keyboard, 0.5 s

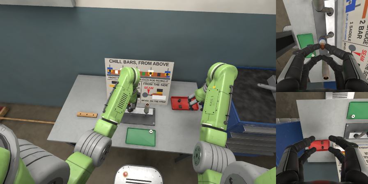R 319 609 332, 0 100 0, -100 0 8, 35, tips 18 -26 146, 18 26 146, -18 26 146, -18 -25 146. L -37 668 372, 0 100 -1, 22 1 98, 9, tips 19 14 146, 18 -11 146, -18 -5 147, -18 6 147. Base. Head 5 55. Camera 1650, 0 82 57, 100 0 0

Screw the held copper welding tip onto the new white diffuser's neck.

L> a4 s6 e21 x9
